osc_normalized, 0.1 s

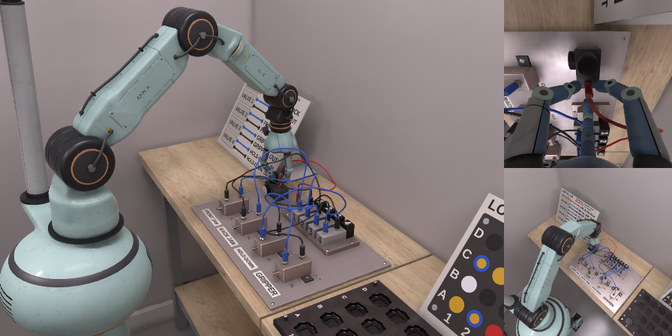R 567 15 78, 0 0 -100, 77 -64 1, 25, tips 0 -20 147, 18 10 147, -18 11 146. Camera -279 -1015 755, 53 73 -44, 81 -59 -2

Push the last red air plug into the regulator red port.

[0.000, 0.000, 0.000, 0.000, 0.000, 0.000, 0.64, 0.000, 0.000, 0.000, 0.000, 0.000, 0.000, 0.000, 0.000, 0.000]
